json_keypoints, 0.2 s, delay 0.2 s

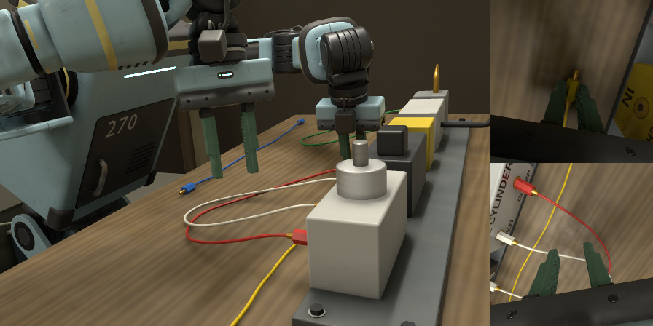R 538 -325 111, 11 -13 -98, -77 -64 0, 32. L 594 21 15, 0 17 -99, 100 0 0, 16. Base. Camera 804 -784 263, -46 84 -27, 89 45 -9
{"right": {"points": [524.8, -308.7, 229.5, 558.4, -307.8, 111.4, 518.3, -341.5, 111.3]}, "left": {"points": [594.1, 0.6, 133.5, 612.1, 21.1, 15.3, 576.4, 21.0, 15.2]}, "base": [0.0, 0.0, 0.000]}

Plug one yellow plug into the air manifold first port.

{"right": {"points": [525.4, -307.2, 229.5, 559.0, -306.3, 111.3, 518.9, -340.0, 111.3]}, "left": {"points": [593.7, 1.0, 135.9, 604.0, 21.4, 17.7, 583.7, 21.3, 17.7]}, "base": [0.2, 0.0, 0.000]}
